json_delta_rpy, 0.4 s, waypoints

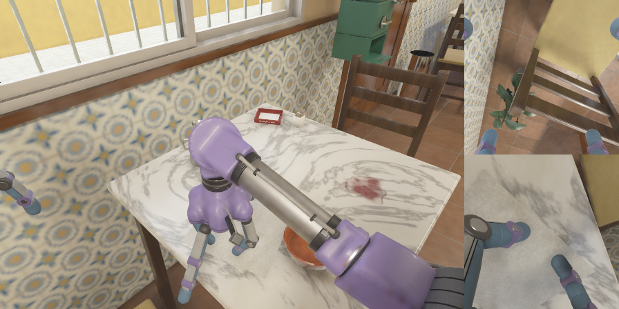R 573 -280 787, -1 0 -100, 97 25 -1, 44, tips 0 -32 179, 146 0 157, 0 32 179, -146 0 157. L 799 74 998, 6 5 -100, -47 -88 -7, 195, tips 0 110 179, 110 0 179, 0 -110 179, -110 0 179. Camera 269 5 1326, 56 -60 -58, -74 -67 -3

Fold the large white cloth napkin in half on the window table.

{"right": {"position": {"x": 0.1, "y": 0.2, "z": -19.1}, "rotation": {"roll": 0.0, "pitch": -0.3, "yaw": 0.0}, "thumb": {"thumb_x": 0.0, "thumb_y": 0.5, "thumb_z": 0.0}, "index": {"index_x": 0.1, "index_y": 0.0, "index_z": 0.2}, "middle": {"middle_x": 0.0, "middle_y": 0.2, "middle_z": 0.3}, "ring": {"ring_x": 0.0, "ring_y": 0.0, "ring_z": 0.2}}, "left": {"position": {"x": -0.2, "y": 0.2, "z": -0.1}}}
